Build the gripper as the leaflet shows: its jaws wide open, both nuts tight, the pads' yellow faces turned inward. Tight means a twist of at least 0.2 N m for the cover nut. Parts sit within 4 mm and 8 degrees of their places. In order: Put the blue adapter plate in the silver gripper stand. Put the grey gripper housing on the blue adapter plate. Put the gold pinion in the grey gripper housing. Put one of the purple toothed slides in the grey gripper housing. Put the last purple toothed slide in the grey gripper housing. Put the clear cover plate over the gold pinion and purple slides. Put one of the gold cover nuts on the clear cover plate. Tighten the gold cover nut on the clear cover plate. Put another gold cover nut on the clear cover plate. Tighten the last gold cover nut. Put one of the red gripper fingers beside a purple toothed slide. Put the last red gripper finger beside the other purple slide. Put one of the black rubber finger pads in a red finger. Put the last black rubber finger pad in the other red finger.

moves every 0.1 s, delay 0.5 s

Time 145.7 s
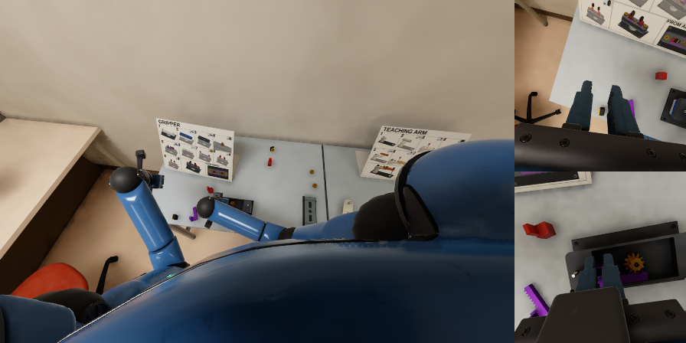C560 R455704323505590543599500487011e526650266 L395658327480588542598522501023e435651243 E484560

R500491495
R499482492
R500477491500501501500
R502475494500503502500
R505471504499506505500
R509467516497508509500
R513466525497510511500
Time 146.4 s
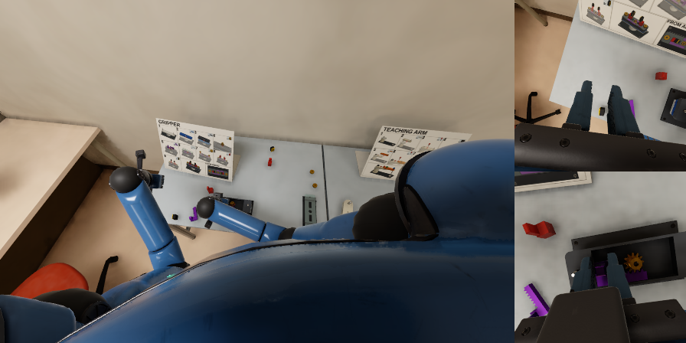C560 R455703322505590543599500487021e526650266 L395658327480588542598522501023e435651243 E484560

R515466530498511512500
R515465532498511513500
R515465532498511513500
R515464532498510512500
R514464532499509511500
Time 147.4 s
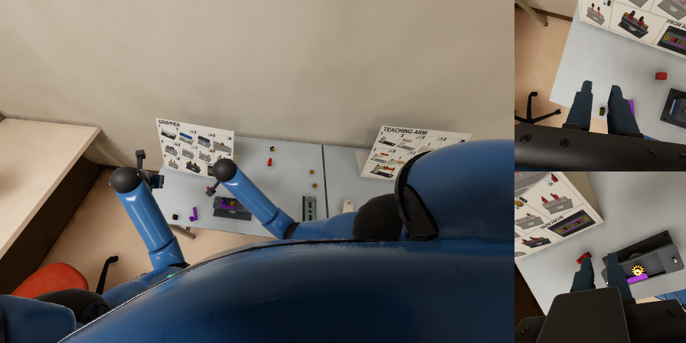C560 R465668340486591538587530460021e529650272 L395658327480588542598522501023e435651243 E484560

R506489512500502503500
R503494506
hold
R500500499500500500500
R500500499
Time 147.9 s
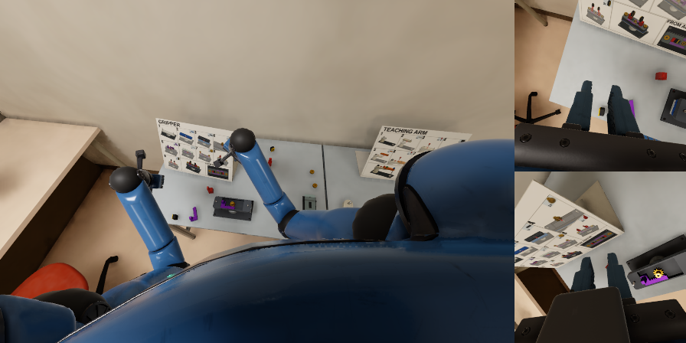C560 R472651355474589538574543449021e527647282 L395658327480588542598522501023e435651243 E484560

R500499500 L500499500
R500494500e500495500 L500495500e500495500
R500487500e500487500 L500487500e500487500
R500480500e500481501 L500479500e500481501
R501477499e499479501 L500476499e499479501
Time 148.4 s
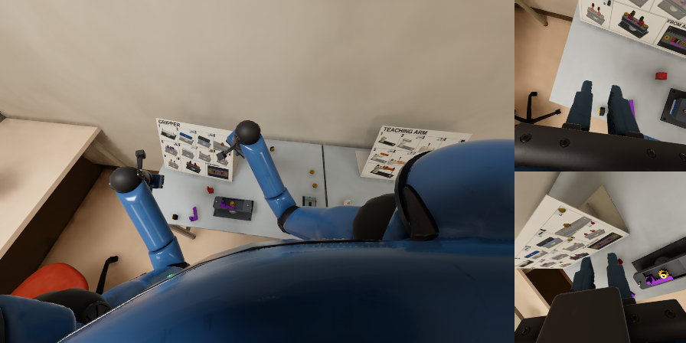C560 R474648358473588538572545448021e527646285 L395658327480588542598522501023e435651243 E484560

R501477499e500479501 L501478499e500479501
R500482500e501480499 L500482500e501480498
R500490500e502487498 L500490500e501486497
R500498500
hold
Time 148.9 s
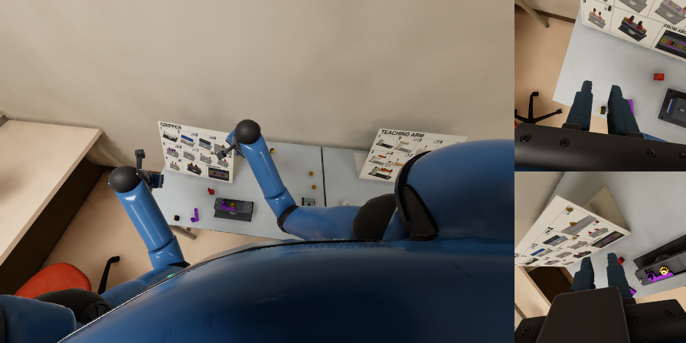C560 R474647358473588538572545448021e526647285 L395658327480588542598522501023e435652243 E484560

hold
hold
L500500499500501500511
L501505497498506500500
L502512493496511501500
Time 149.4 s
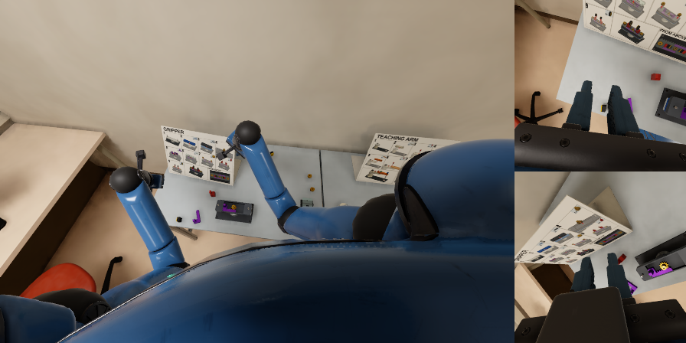C560 R474649358473588538572545447021e527646285 L395659327480588542598521501023e435651243 E484560

L503520489494517500500
L505526485493522499500
L506533481492527497500
L507539478492530495500
L508542477493531494500
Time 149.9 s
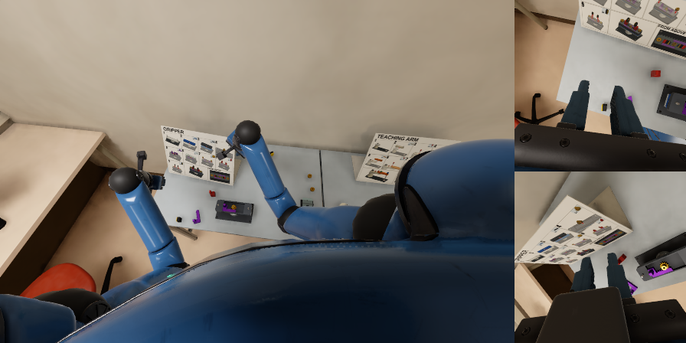C560 R474648358473588538572545448021e527646285 L396660326483589541597522494034e435651242 E484560

L509544476495531492500
L509545477497530491500
L510546479498529491500
L511545481500526491500
L512543485502522492500
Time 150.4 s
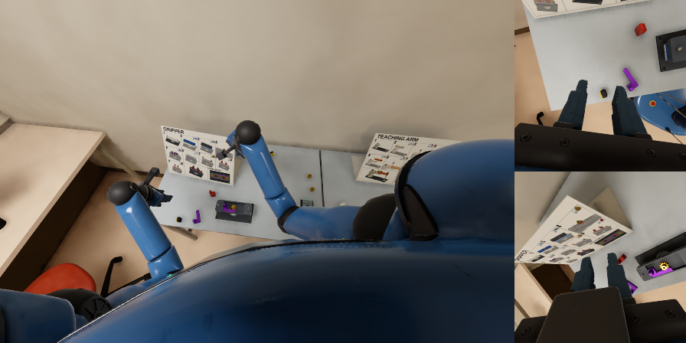C560 R474648358473588538572545448021e527646285 L399678317506595532584513447034e437652237 E484560

L512538490502517495500
L511531495502512497500
L509523498501506499500
L507516500
L504508500500500500500
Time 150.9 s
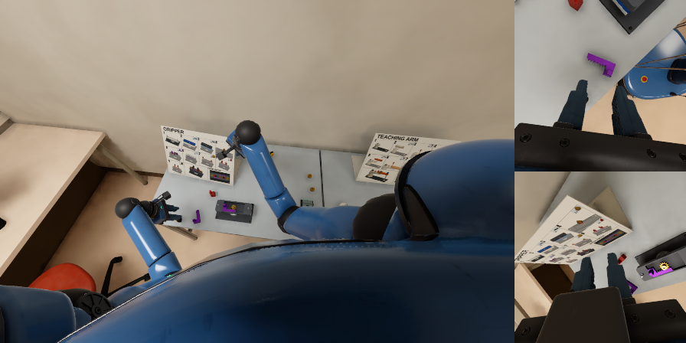C560 R474648358473588538572545448021e527646285 L405704305536592517545500411034e437652235 E484560

L501502500
hold
hold
L503506501
L506514502
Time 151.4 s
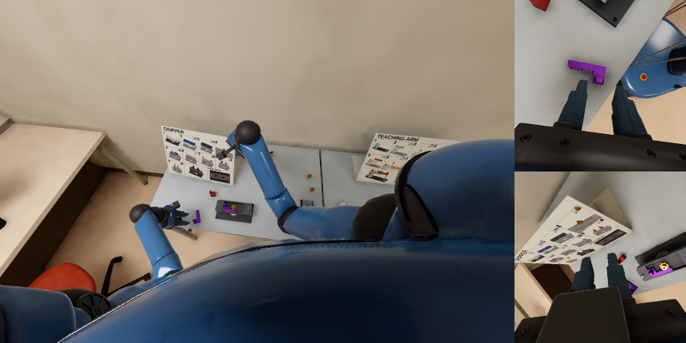C560 R474648358473588538572545448021e527646285 L410718303542590513531500405034e436652235 E484560

L507517503
L507518503
L508519503
L508517502
L506513501
L505509501
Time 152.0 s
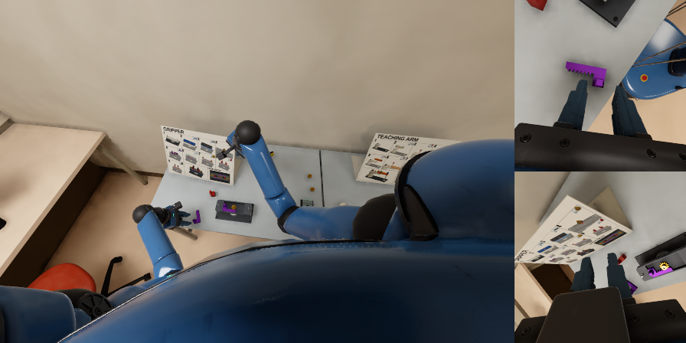C560 R474648358473588538572545448021e527646285 L411721304542590513531500405034e437652236 E484560

L503504501
hold
hold
L499500500500501500466
hold
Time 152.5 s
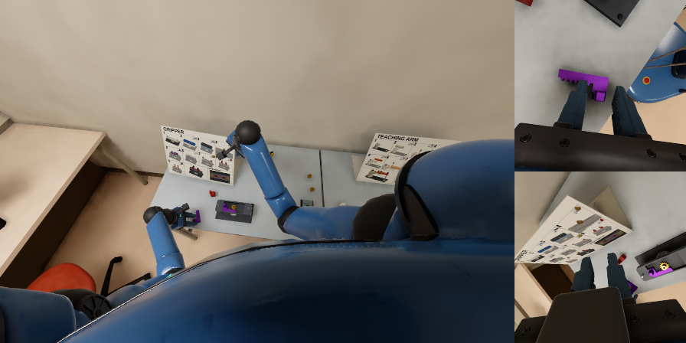C560 R474648358473588538572545448021e527646285 L415731305542590513531500405034e436652237 E484560

hold
hold
hold
hold
hold
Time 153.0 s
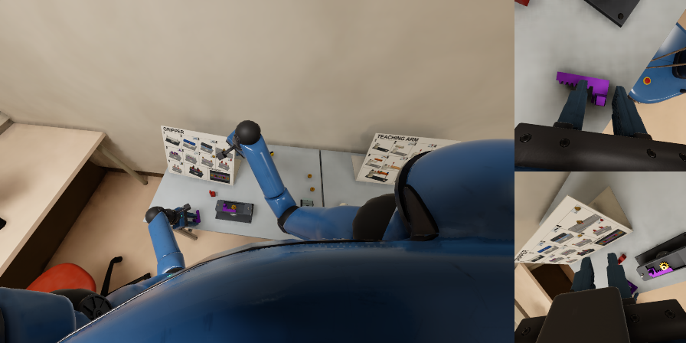C560 R474648358473588538572545448021e527646285 L415732305542590513530500405034e436652237 E484560

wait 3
L501490500
L501480500501500501500
L502476499502504501500
L504477500505511502500
L506481502508519504500
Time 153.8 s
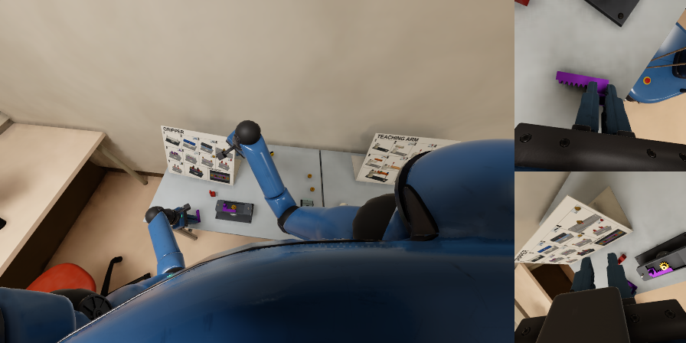C560 R474648358473588538572545448021e527646285 L415732305542590513530500405011e436652237 E484560

L508485502511524506500
L510487502513528507500
L512489503514530507500
L513490503513530507500
L513491502513530508500
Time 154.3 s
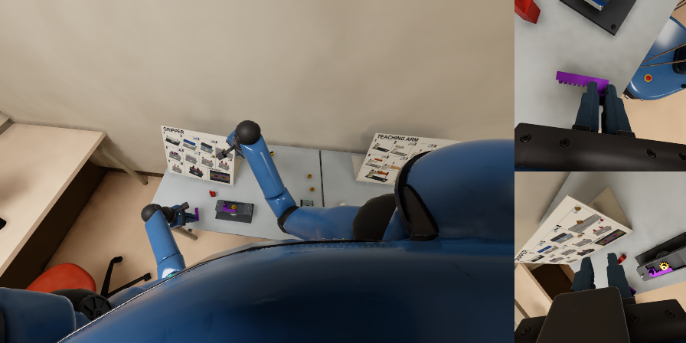C560 R474648358473588538572545448021e527646285 L416722305541590514522505403011e438652234 E484560

L513492501513530508500
L514493502513530508500
L514493502512530508500
L514493502512530508500
L514494503512530508500
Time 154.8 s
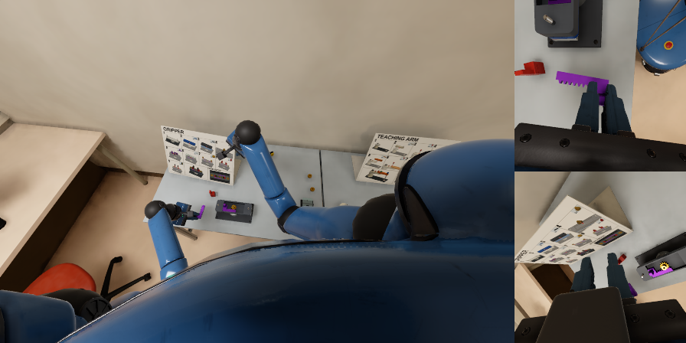C560 R474648358473588538572545448021e527646285 L422715307536592515468527409011e441653230 E484560

L515495502511530509500
L515494502511530509500
L515494502511531509500
L515495501510531509500
L515495502510530509500
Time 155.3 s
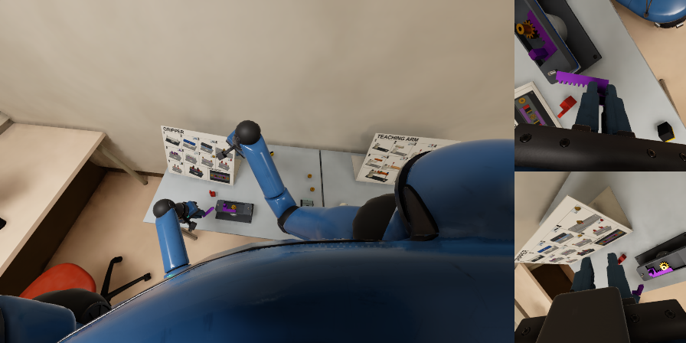C560 R474648358473588538572545448021e527646285 L430711308531593518420535451011e444653224 E484560

L515496502510530509500
L515496502510531509500
L515495502510531510500
L515495502510530510500
L515496502509530510500
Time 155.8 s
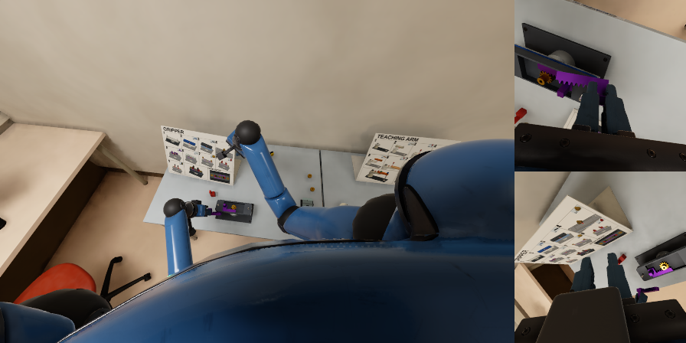C560 R474648358473588538572545448021e527646285 L438709309525594521403523512011e445652220 E484560

L515497502509530511500
L515496502509531511500
L515496502508531511500
L515497503508530511500
L515497503508530512500
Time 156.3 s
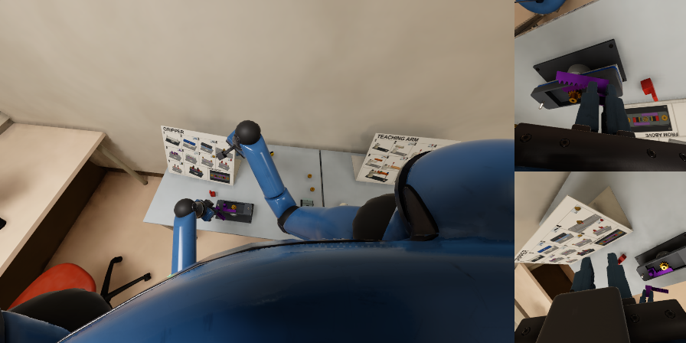C560 R474648358473588538572545448021e527646285 L446706310521594525425499567011e444652216 E484560

L515497503508530512500
L515497503508530512500
L515497503507531512500
L515498504507530513500
L515499505507530513500
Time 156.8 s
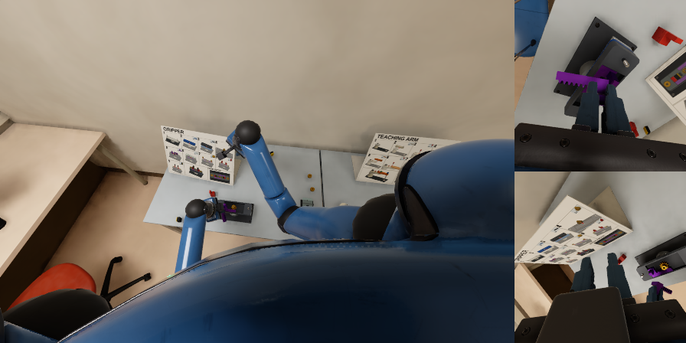C560 R474648358473588538572545448021e527646285 L455705312516594530484472595011e441652214 E484560

L515499504506530513500
L514500504506530514500
L514501504506530514500
L514501505506530514500
L514502506506529515500
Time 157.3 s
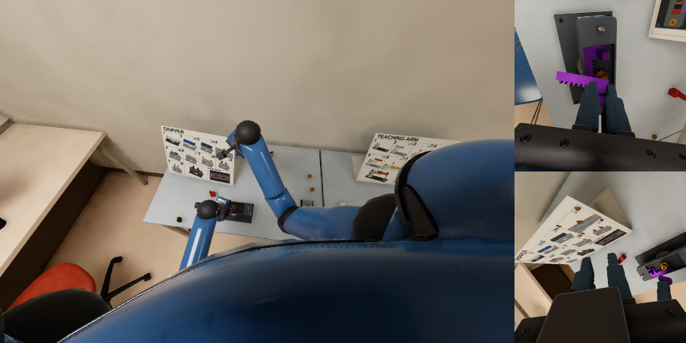C560 R474648358473588538572545448021e527646285 L463703314513593535540463584011e439652215 E484560

L513505505506528515500
L512507505505528514500
L509509504503524512500
L507509504503519510500
L504511503502513507500
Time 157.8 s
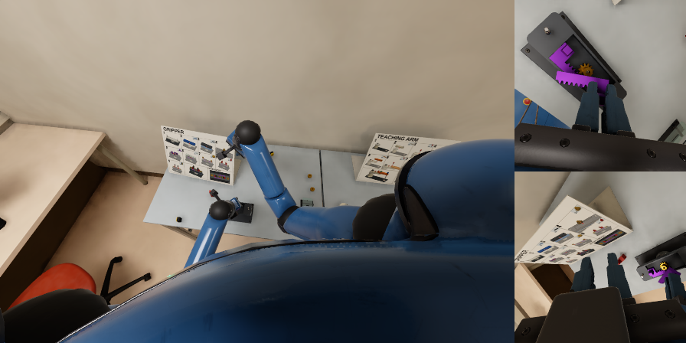C560 R474648358473588538572545448021e527646285 L471704316509592539587474541011e438652218 E484560

L502512501501507503500
L501508500
hold
hold
L500499500500500501500
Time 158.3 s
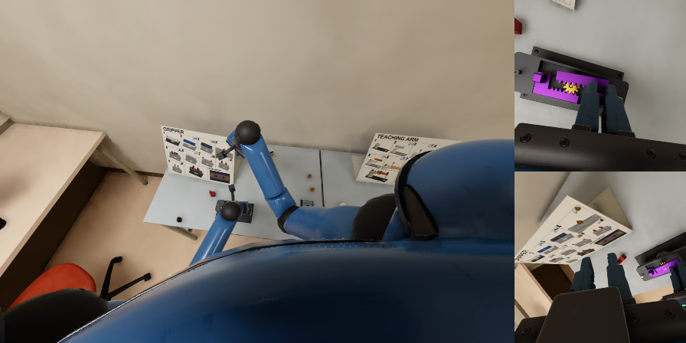C560 R474648358473588538572545448021e526646285 L477709319506590543600498491011e439652222 E484560

hold
hold
hold
L500501500
L500503500
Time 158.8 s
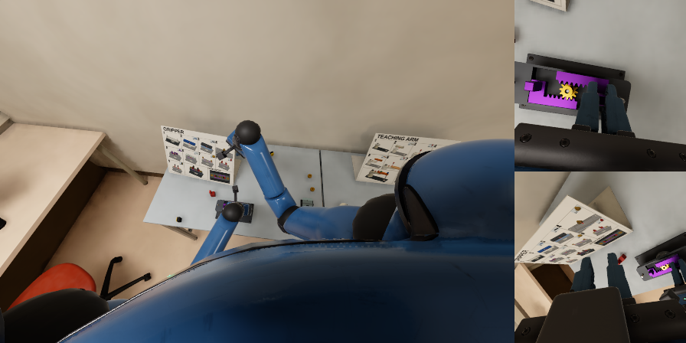C560 R474648358473588538572545448021e527646285 L477712320506590544599500487011e439652223 E484560

L500504500
L500504500
L500504500
L500504500
L500504500
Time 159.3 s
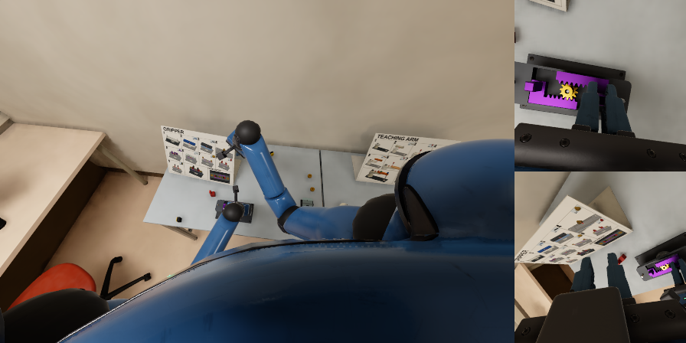C560 R474648358473588538572545448021e527646285 L477712320505590544599500487011e439652223 E484560

L500504500
L500504500
L500504500
L500504500
L500504500
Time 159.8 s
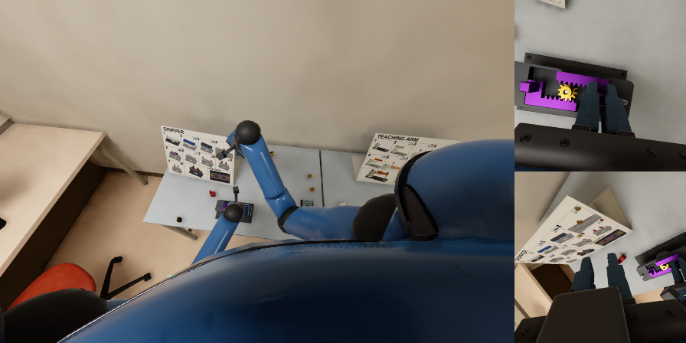C560 R474648358473588538572545448021e527646285 L477715320505590544599500487011e439652223 E484560

hold
hold
L500502499500500500500
hold
hold
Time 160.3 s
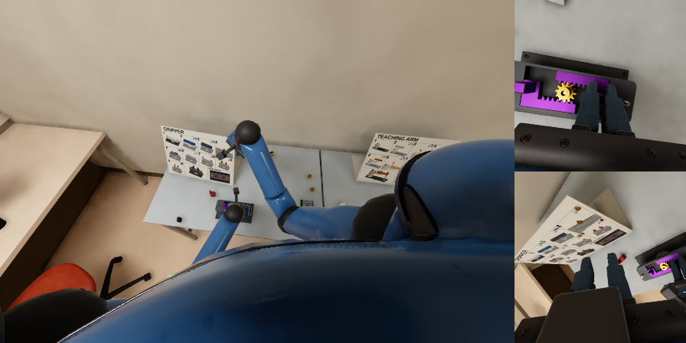C560 R474648358473588538572545448021e527646285 L477717320505590544599500487011e439652223 E484560

L500500500500500500500
hold
R500499500
hold
L500500500500500500515
L500500500500500500510
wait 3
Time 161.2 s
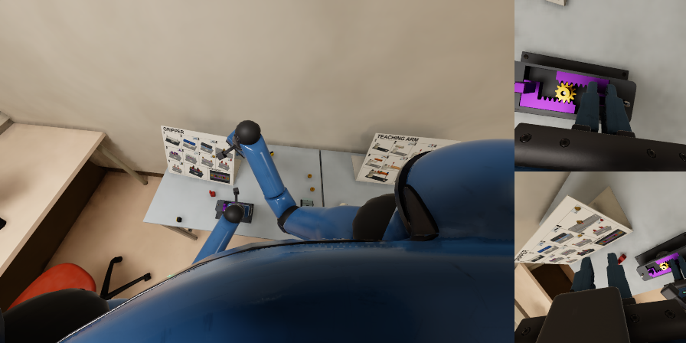C560 R474648358473588538572545448021e526646285 L477717320505590544599500487011e439652223 E484560

hold
hold
hold
R508506497499498499540 L500492495
R517512494498495497540 L499483491
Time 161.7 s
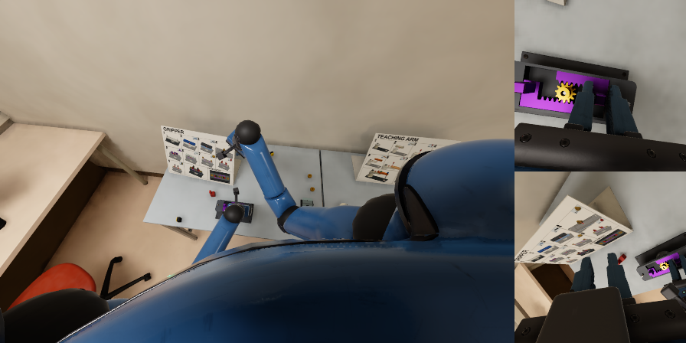C560 R474648358473588538572545448021e526646285 L477717320505590544599500487021e439652223 E484560

R525517491497493496540 L497478487
R532522488496493495540 L494475486500499500500
R537527485495492495540 L481477484499495500500
R539530484495491494540 L466481483499490499500
R540531482494492494534 L455488484499486499500
R540531481493492495500 L449496486500483498500
R541532481493493495500 L446501489500480497500
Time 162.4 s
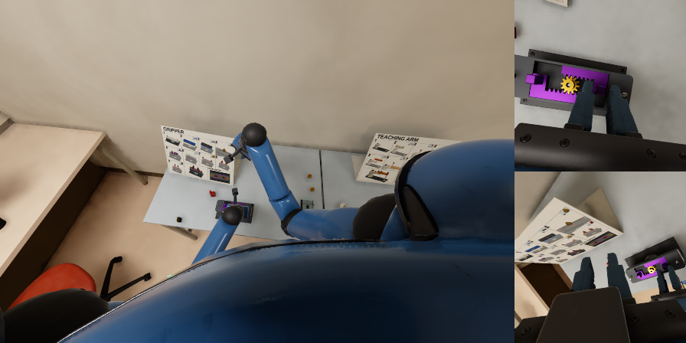C560 R481653356474590534577541451021e531648282 L477711316506589544599500487021e437652219 E484560

R541532481493493496500 L445504490501478497500
R542530481493494496500 L445506491501477497500
R542530480493494496500 L445508491502475496500
R541530480493495496500 L446508492503475496500
R542529480492495496500 L448508492503476496500
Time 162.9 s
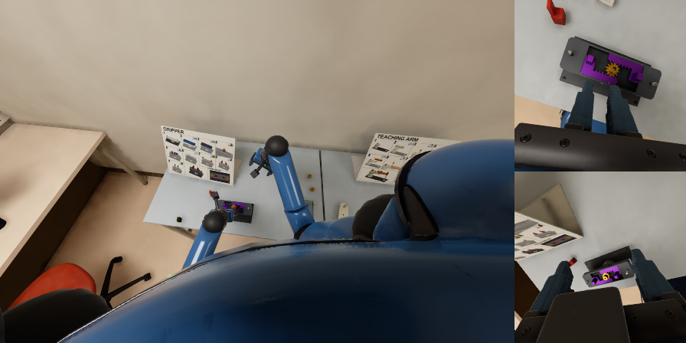C560 R505671346479596519588527462080e543652267 L455702307498590544599496512021e436649203 E484560

R542528480492495495500 L454508493503478496500
R542528480492495495500 L462506495503482497500
R543527480491495496500 L471505496502486498500
R544526480491495496500 L480504497501490498500
R543526481491494496500 L489502499501495499500
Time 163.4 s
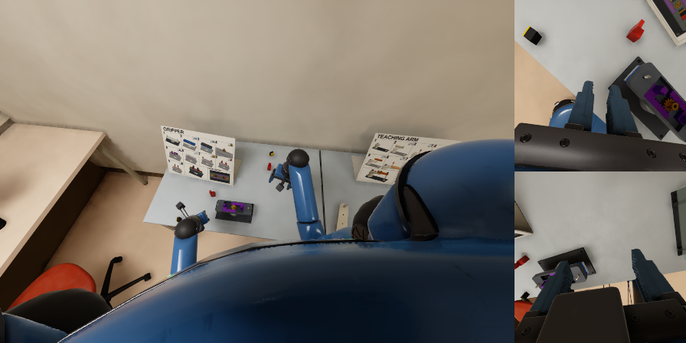C560 R528688335484599503594516469080e546653256 L425706302486589543584487553021e449647199 E484560

R540526483492494496500
R534524485493494497500
R527522488494494498500
R517518492496495498500
R509514495
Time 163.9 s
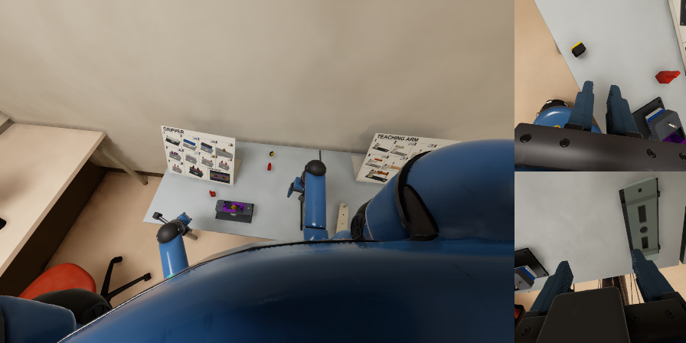C560 R549702324490599487597507476080e545653253 L409708300481589542567480572021e454648203 E484560

R503508498
R501502500500500499500
R500500500
hold
R500501500
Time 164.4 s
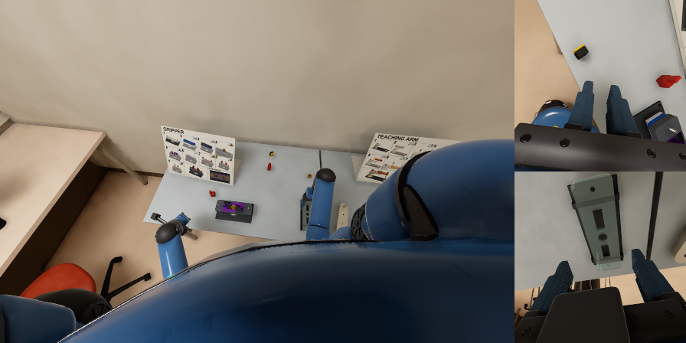C560 R566715317495597474599501487080e545653255 L408708300480588542566480573021e454648203 E484560

R500507498
R499514496
R499519495
R499520495
R499520494
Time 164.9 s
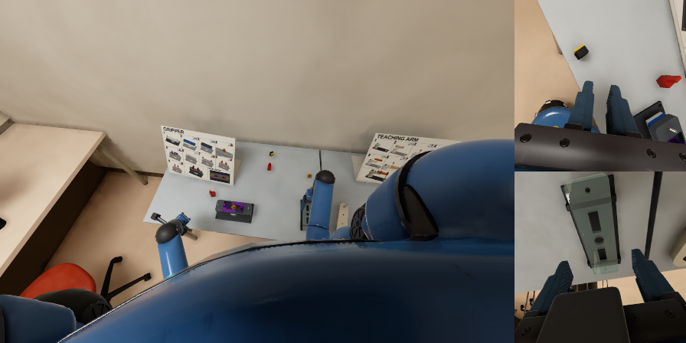C560 R567718316497597474599500487080e545653255 L408709300480588542566480573021e454648203 E484560

R500519495
R500515496
R500510497
hold
R500501500
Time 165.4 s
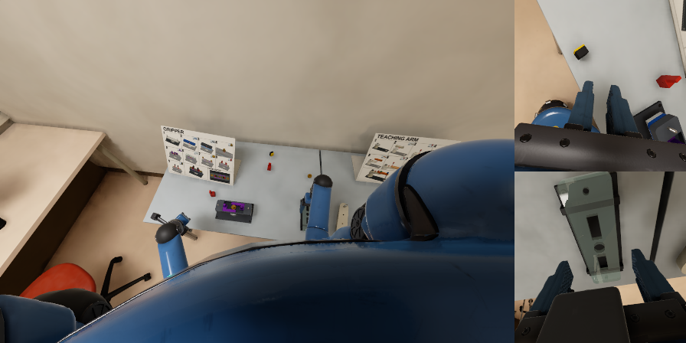C560 R566726314497596474599500487080e545653255 L408709300480588542566480573021e454648203 E484560

R500500500500500500460
R500499500500500500460
R500499500500500500460
hold
R500500500500500500460
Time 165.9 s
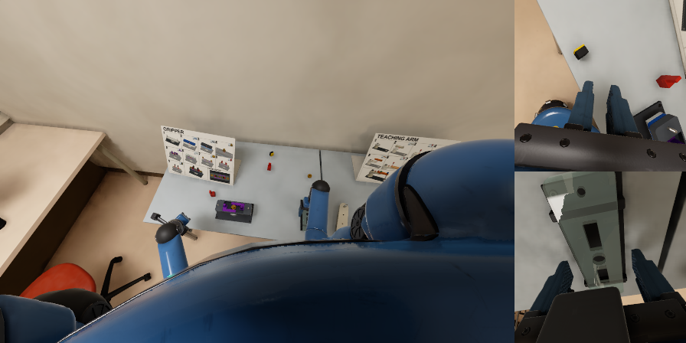C560 R566733312497597474599500487080e545653254 L408709300480588542566480573021e454648203 E484560

R500500500500500500460
R500500500500500500490
R500500500500500500490
R500500500500500500490
hold
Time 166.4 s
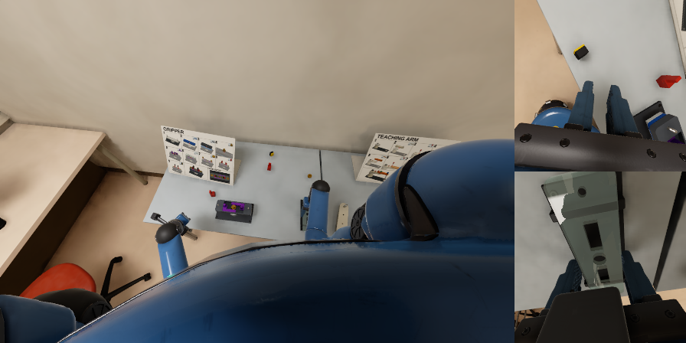C560 R566733312497597474599500487055e545653254 L408709300480588542566480573021e454648203 E484560

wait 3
R500490500
R499480500
R496474501501502500500
R490472501501506499500
R477472503501512498500
R465474506501517498500
R456479508502519499500
R451483509503518500500
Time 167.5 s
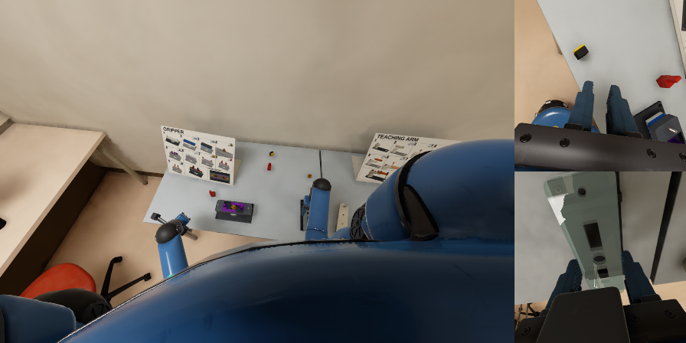C560 R566727312497597475599500487054e544653253 L408709300480588542566480573021e454648203 E484560

R448486509503518501500
R447489509503518502500
R447491510503518502500
R447492510502519502500
R447492510502519502500
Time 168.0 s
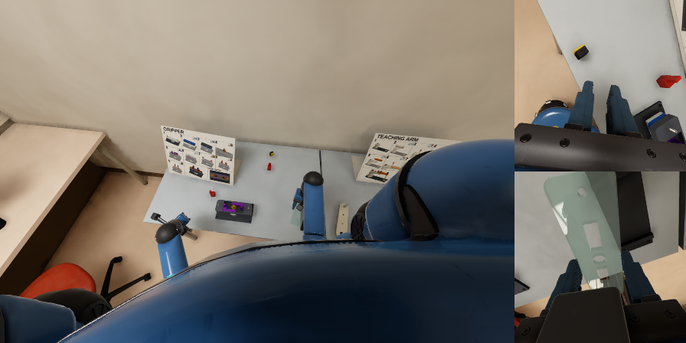C560 R548713315494598479592497461054e545652248 L408709300480588542566480573021e454648203 E484560

R446493510502520502500
R446494509502521503500
R446495510501522503500
R446495510500524503500
R447496510500525504500
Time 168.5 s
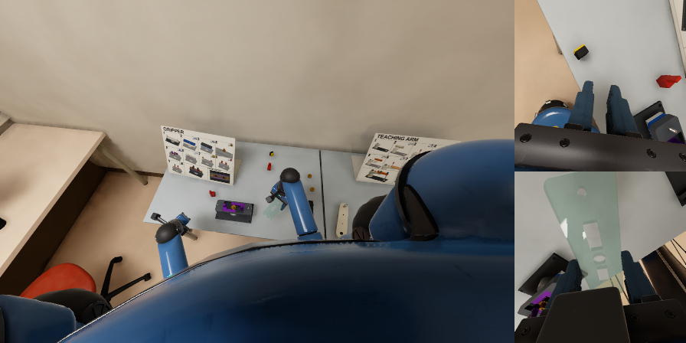C560 R520707320487598487573501432054e548652250 L408709300480588542566480573021e454648203 E484560

R448498510499526504500
R450499509498527504500
R458501508498525503500
R468503506498521503500
R479505504498515503500
